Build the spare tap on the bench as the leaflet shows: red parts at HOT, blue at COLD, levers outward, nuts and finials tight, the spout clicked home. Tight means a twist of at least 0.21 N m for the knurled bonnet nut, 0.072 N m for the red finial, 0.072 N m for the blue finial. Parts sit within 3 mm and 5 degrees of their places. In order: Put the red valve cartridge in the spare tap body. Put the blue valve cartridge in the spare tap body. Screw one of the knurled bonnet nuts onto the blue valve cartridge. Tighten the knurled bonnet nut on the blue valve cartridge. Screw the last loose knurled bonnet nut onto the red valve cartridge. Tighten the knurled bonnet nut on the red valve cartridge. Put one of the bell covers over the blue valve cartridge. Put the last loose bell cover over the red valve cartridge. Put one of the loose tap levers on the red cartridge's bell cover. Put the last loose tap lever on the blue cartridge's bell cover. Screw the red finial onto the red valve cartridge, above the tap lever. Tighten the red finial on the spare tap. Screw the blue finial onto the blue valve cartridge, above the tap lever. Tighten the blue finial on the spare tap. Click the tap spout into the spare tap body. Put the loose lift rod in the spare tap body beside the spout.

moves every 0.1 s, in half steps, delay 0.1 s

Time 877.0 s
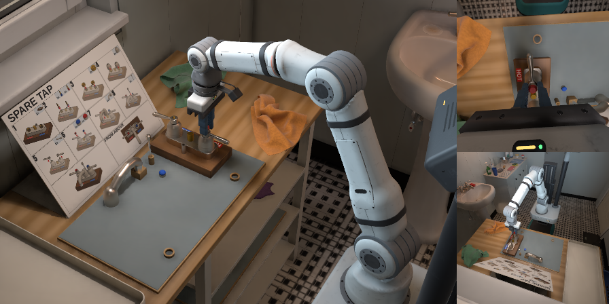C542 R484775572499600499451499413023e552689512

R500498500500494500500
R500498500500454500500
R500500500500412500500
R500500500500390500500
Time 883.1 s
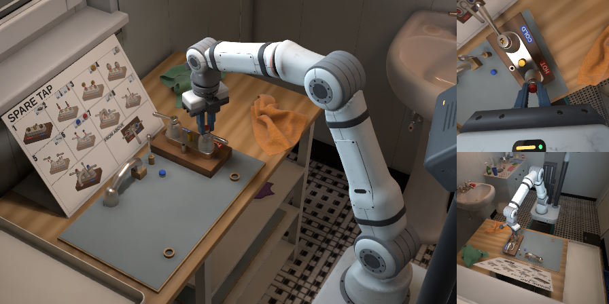C542 R484775572500600500593500537017e551689512

R500498498498614500500
R500498498498614500500
R500498498500616500500
R500498498500616500500
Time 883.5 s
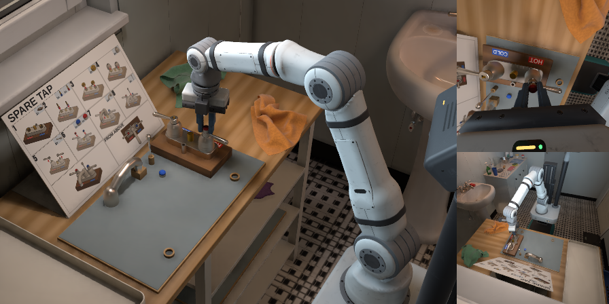C542 R484775572500600499594500467017e551689513

R500498498500614500500
R500498498498614500500
R500498498498614500500
R500498498500614500500
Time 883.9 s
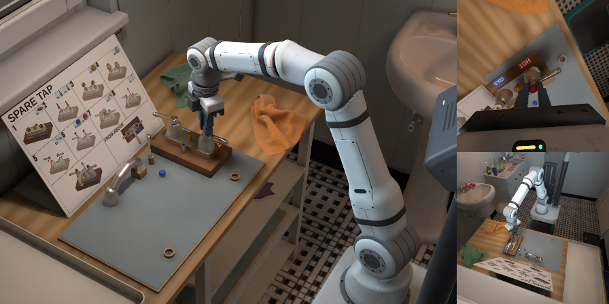C542 R484775572500600499539500408017e551689513

R500498498500614500500
R500498498500608500515
R500498498500570500509
hold
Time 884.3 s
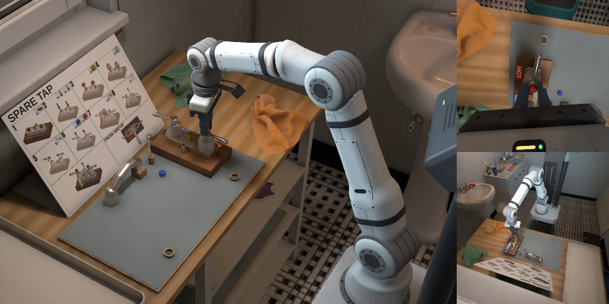C542 R484775572499600500461499408017e551689512

hold
R500500502500492500500
R500500500500454500500
R500500500500412500500
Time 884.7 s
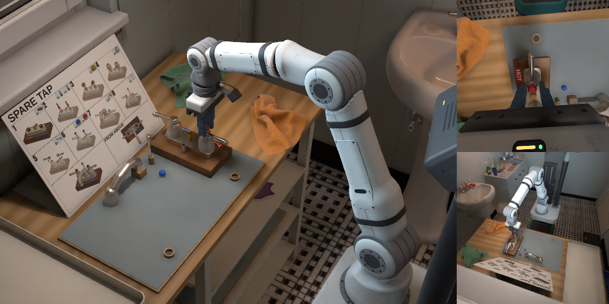C542 R484775572499600500452499412026e551689512

R500500500500390500500
R500500500500386500500
R500500500500386500500
R500500500500386500500
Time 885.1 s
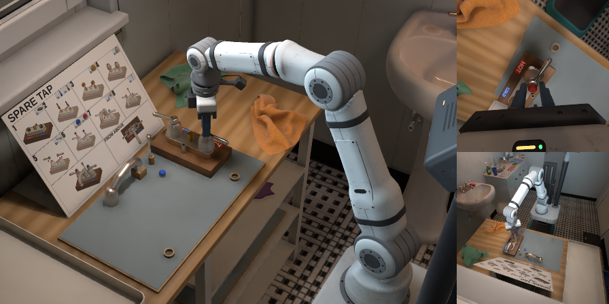C542 R484775572499600499520500402026e551689513

R500500500500386500500
R502500500500386500500
R502498500500386502500
R500498500500386502500
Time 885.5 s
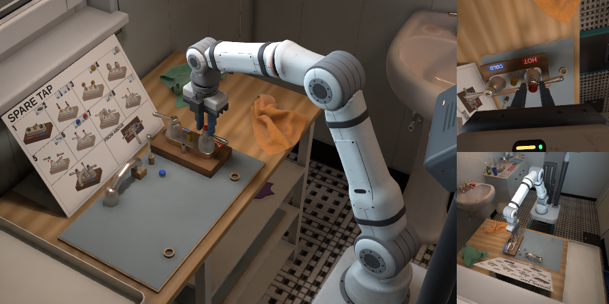C542 R484775572500600499585500448026e551689513

R500500500500386500500
R500500500500392500500
R500500500500430500500
hold
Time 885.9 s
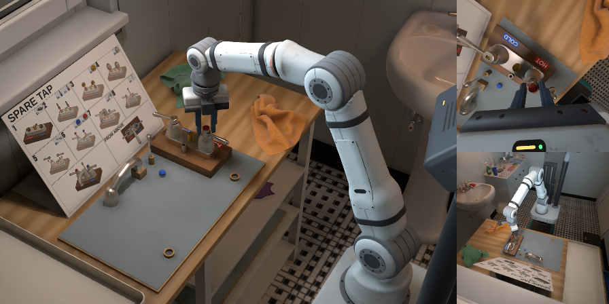C542 R484775572499600499595501533026e551689513

hold
hold
R500498500500454500500
R500498500500408500500
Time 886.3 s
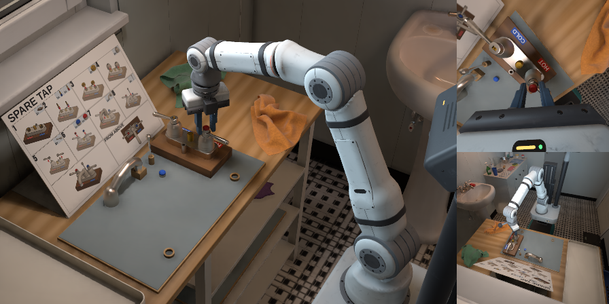C542 R484775572499600499593501537026e551689513

R500500500500388500500
R502500500500386502500
R500500500500386502500
R500500500502386500500
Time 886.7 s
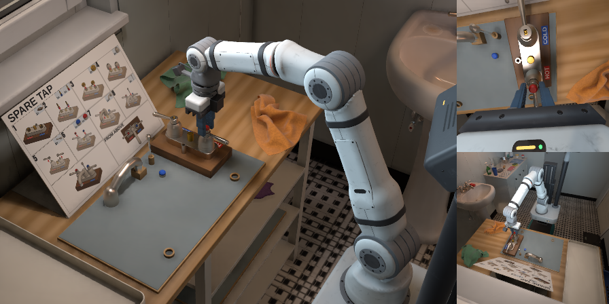C542 R484775572499600499545501589026e551689513

R500500500502386500500
R502500500500386500500
R502498500500386502500
R500500500500386502500
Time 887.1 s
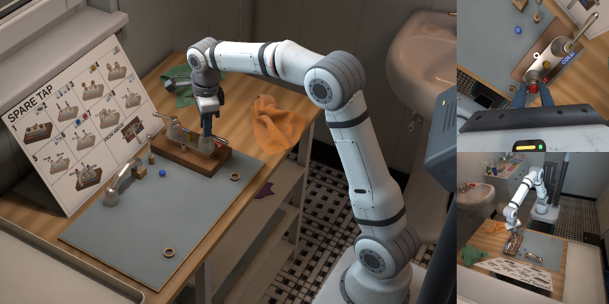C542 R484775572500600499466501594026e551689513

R500500500502386500500
R500500500502386500500
R500498498500386500500
R500498500500386500500
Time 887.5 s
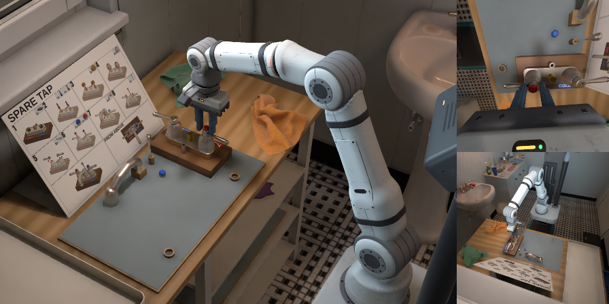C542 R484775572500600499408500539026e551689513

R500500500500384502500
R500500500500392502500
R500498500500432500500
R500500500500474500500
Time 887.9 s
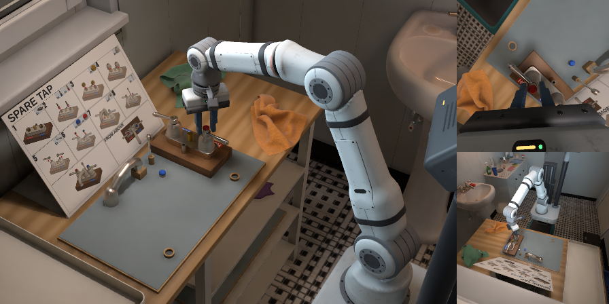C542 R484775572499600499411499454026e551689513

hold
R502500500500500500485
hold
hold
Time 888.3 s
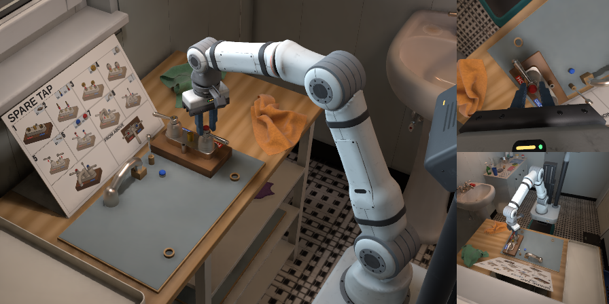C542 R484775572499600499414499450026e551689513

hold
hold
hold
R500498500500508500493
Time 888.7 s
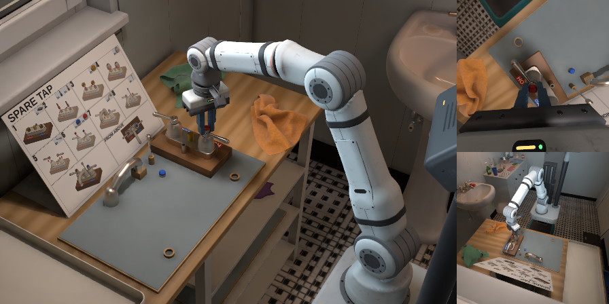C542 R484775572499600499414499450017e551689513

R500498500500546500500
R500498500500588500500
R500498500500610500500
R500498500500614500500
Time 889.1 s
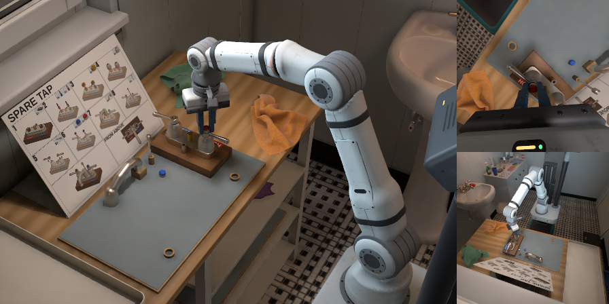C542 R484775572499600499402499479017e551689513

R500498500500614500500
R500498500500614500500
R500498500498614500500
R500498500498614500500
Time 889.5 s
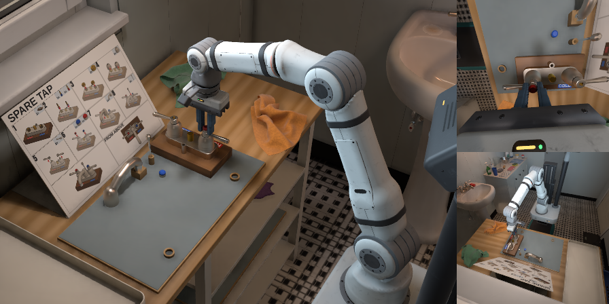C542 R484775572499600500418499557017e551689512

R500498500498614498500
R500498500500614498500
R500498500500614498500
R502498498500614500500
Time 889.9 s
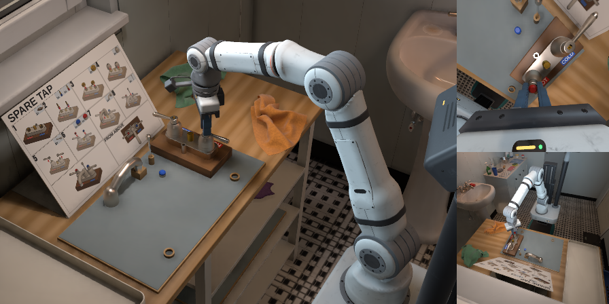C542 R484775572499600499486500599017e551689513

R502498498498614500500
R502498498498614500500
R500498498498614500500
R500498498498616500500
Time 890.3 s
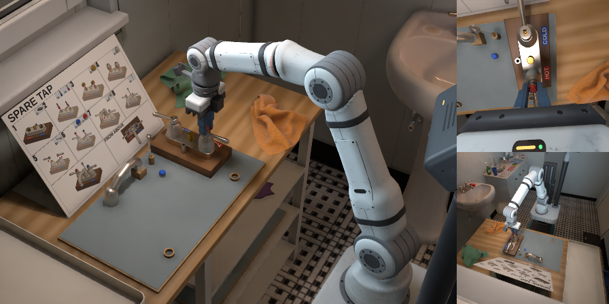C542 R484775572499600500563501578017e551689512

R500498498498616500500
R500498498498614500500
R500498498498614500500
R500498498498614500500
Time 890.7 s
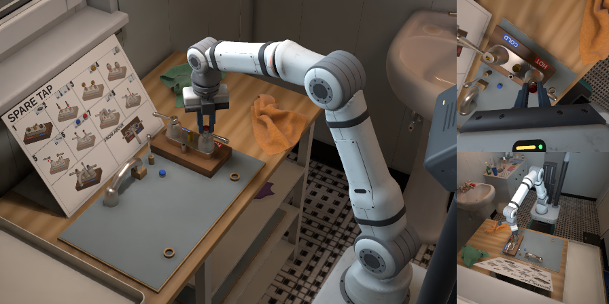C542 R484775572499600500600501507017e551689513

R500498498498614500500
R500498498500614500500
R500498498500614500500
R500498498498614500500
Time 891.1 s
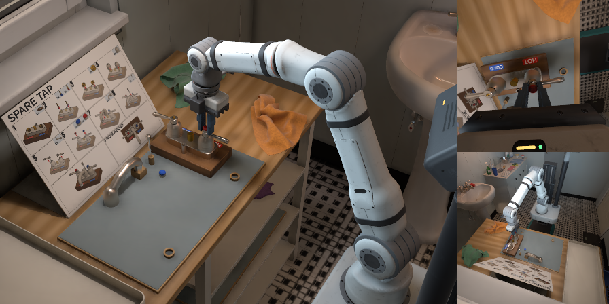C542 R484775572499600500573500432017e551689512

R498498498498616500500
R498498498498616500500
R498498498500614500500
R498498498500606500515
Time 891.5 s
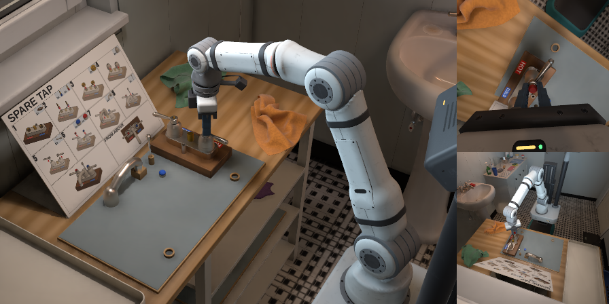C542 R484775572499600499499499400017e551689513

R498498498500570500509
hold
hold
hold
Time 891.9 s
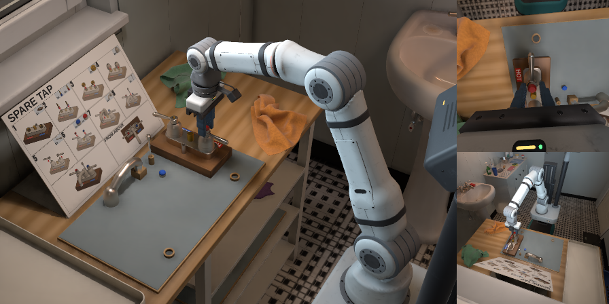C542 R484775572499600500450499413026e551689512

hold
R502500500500456500500
R502500500500414500500
R500500500500392500500
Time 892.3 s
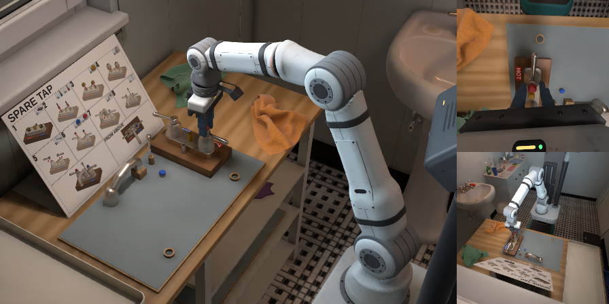C542 R484775572499600500469499405026e551689512

R500500500500392500500
R500500500500390500500
R500498500500390500500
R500498500500392500500
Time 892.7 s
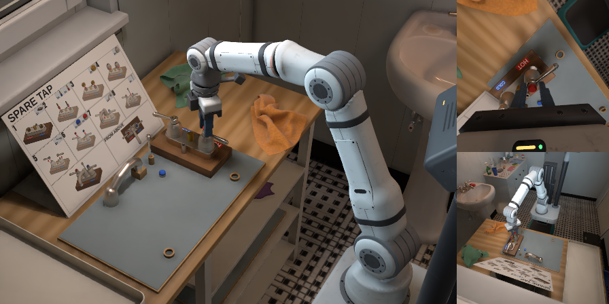C542 R484775572499600499545500411026e551689512

R500500500500392500500
R502500500500390500500
R500500500500390500500
R500500500500392500500
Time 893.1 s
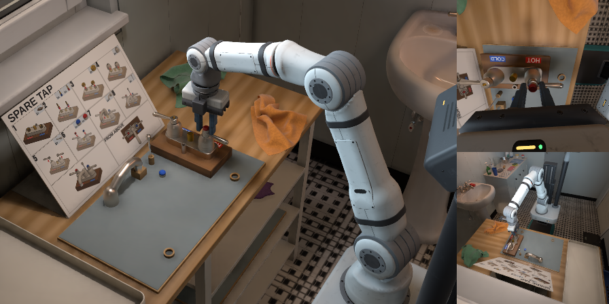C542 R484775572500600499598500478026e551689512

R500500500500392500500
R500500500500390502500
R500498500500390502500
R500498500500392500500
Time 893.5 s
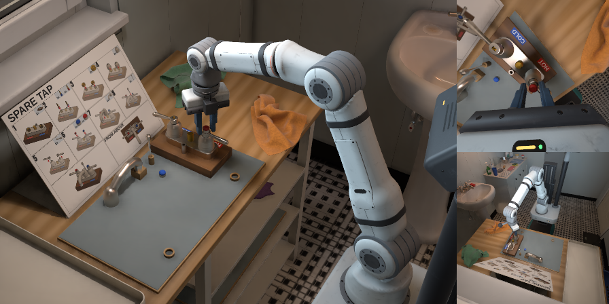C542 R484775572499600499589501545026e551689513

R500500500500392500500
R500500500500390500500
R502500500502390500500
R502500500502392500500
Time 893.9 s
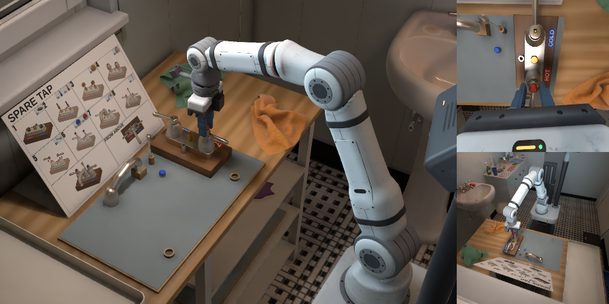C542 R484775572499600499531501595026e551689513

R500500500500392500500
R500498500500390500500
R500500500500390502500
R500500500500392502500
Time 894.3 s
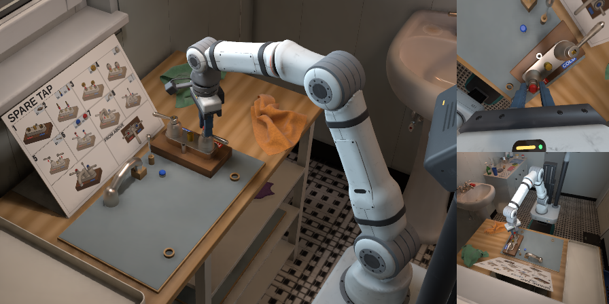C542 R484775572500600499455501589026e551689513

R500500500500398500500
R500498500502434500500
hold
R502500500500496500500
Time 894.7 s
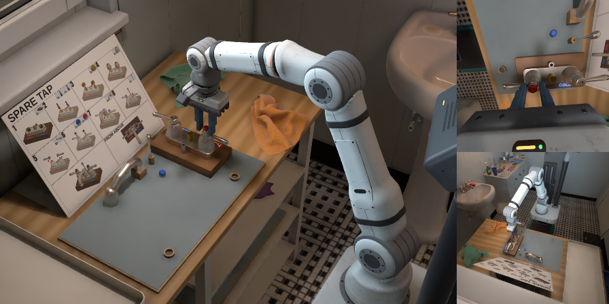C542 R484775572499600500413500550026e551689513

R500500500500500500485
hold
hold
R500500500
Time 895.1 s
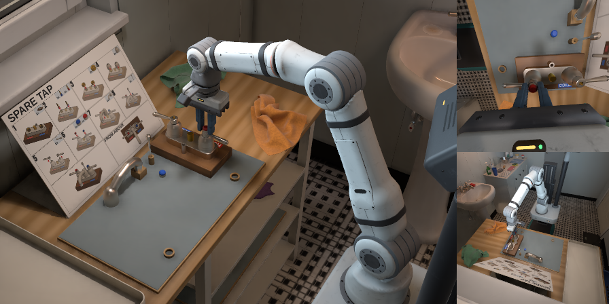C542 R484775572499600500413500550018e551689512

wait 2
R500500500500508500492
R500500500500546500500
R500500500498586500500
R500500500498608500500
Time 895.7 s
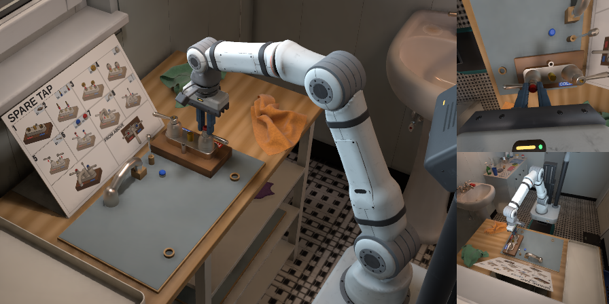C542 R484775572499600500420500560017e551689512

R500500500500612500500
R502500500500612498500
R502500500498614498500
R502500498498614500500
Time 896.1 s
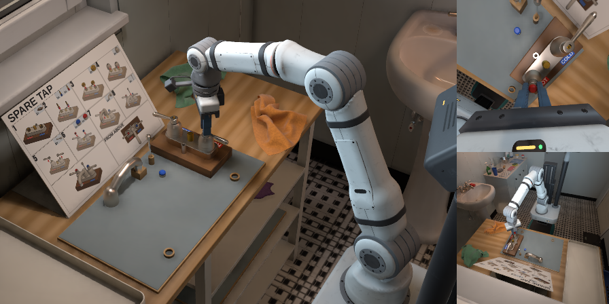C542 R484775572499600500486500599017e551689512

R502500498498614500500
R502500498498612500500
R502500498498612498500
R502500498498614498500
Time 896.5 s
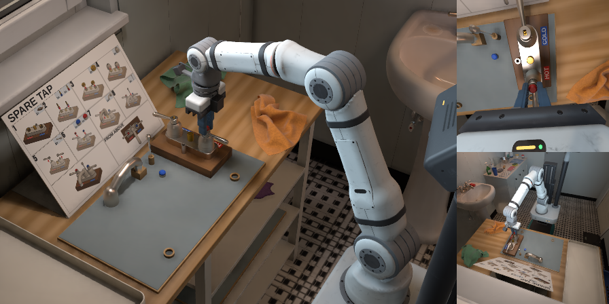C542 R484775572499600500563501578017e551689512

R500500498498614500500
R500500498498614500500
R500500498498612500500
R500500498498612500500
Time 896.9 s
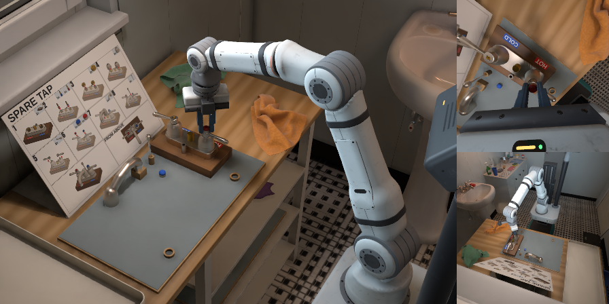C542 R484775572500600500600500507017e551689513

R500500498500614500500
R500500498500614500500
R500500498498610500500
R498500498498592500500
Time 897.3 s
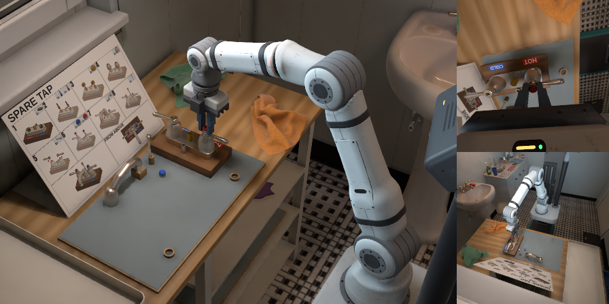C542 R484775572499600500574500433017e551689512

R500500498500572500500
R500500500500560500500
R502500500500554500500
R502500500500536500500
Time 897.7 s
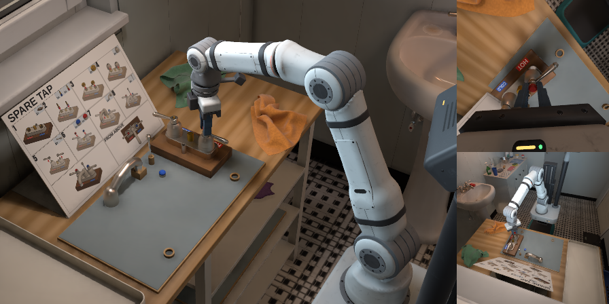C542 R484775572499600499527500404017e551689512

hold
hold
R500500498
R500500498500502500515
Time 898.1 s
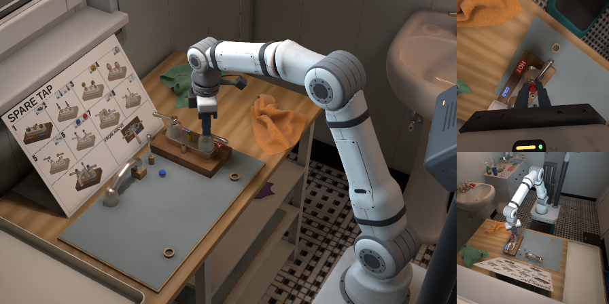C542 R484775572499600499512500401017e551689512

R500500498500502500510
hold
hold
hold
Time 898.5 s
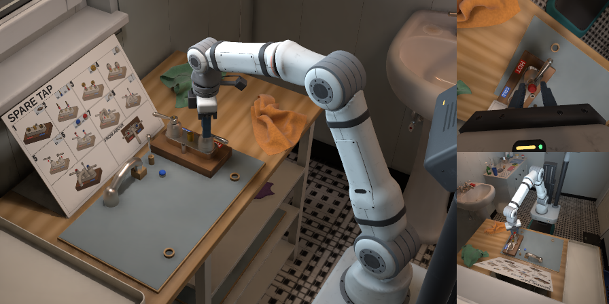C542 R484775572499600499511500401027e551689512

hold
R500498502500492500500
R500498500500454500500
R500500500500412500500
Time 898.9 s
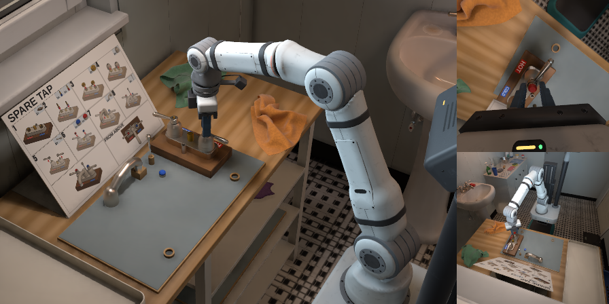C542 R484775572499600499516500401027e551689512

R500500500500388498500
R502500500498384498500
R502500500498384500500
R502496500498392500500
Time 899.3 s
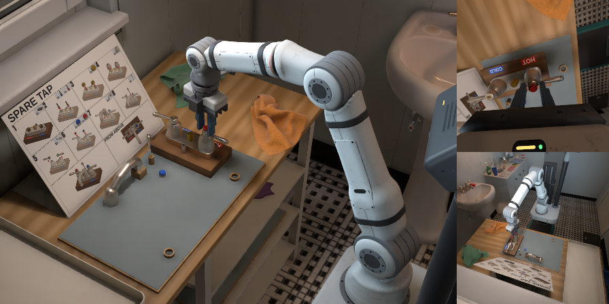C542 R484775572500600499581499441027e551689513

R500482500500428500500
R496466496500466500511
R481456489500476500500
R463462480500470500500
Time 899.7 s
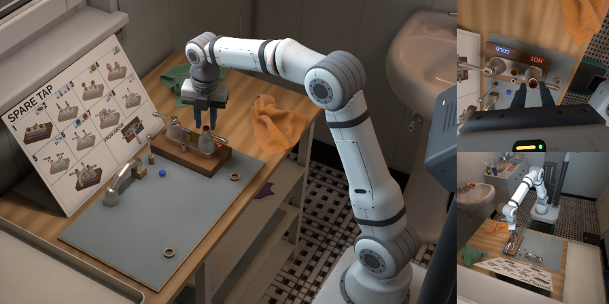C542 R484770571500600499599499483027e551689512

R446486473500464500500
R442508470500462500500
R440524470500460500500
R442534472500460502500
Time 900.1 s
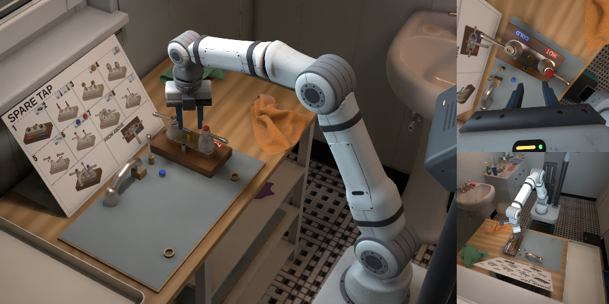C542 R471769565501600499599499513038e545692512

R446542473500460502500
R450546473500462502500
R456552477500462500500
R463556478500462500500
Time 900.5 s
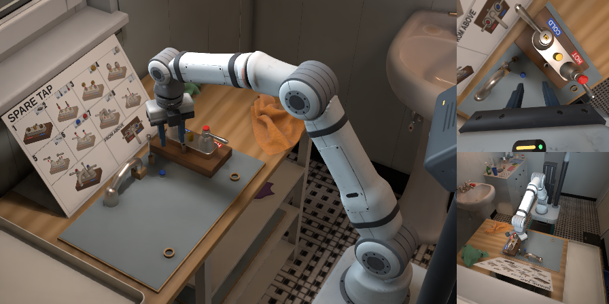C542 R462777560500600499593500537038e539695512

R469558484500462502500
R479556489500466502500
R490544495500476500500
R496528496500484500500
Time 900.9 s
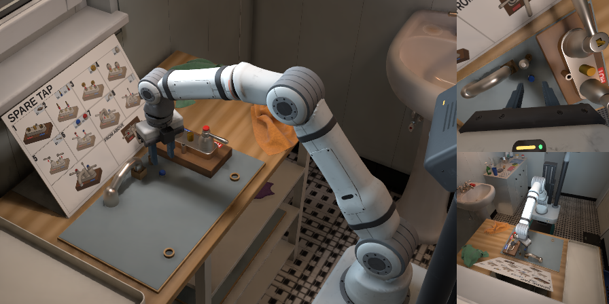C542 R456789558500600499580500559038e533699513

R498512498
hold
hold
hold
R500512500
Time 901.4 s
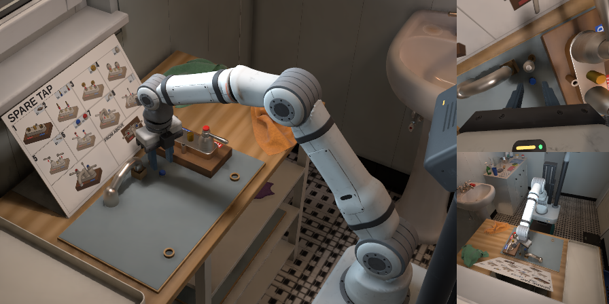C542 R456792557500600500577500563038e531700513

R500524498500498502500
R500536498
R500538498
R498532500
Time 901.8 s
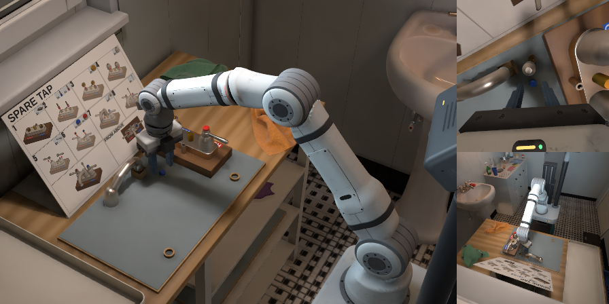C542 R456796557499600500577501564038e531701514

R500520500
R500508500
hold
hold
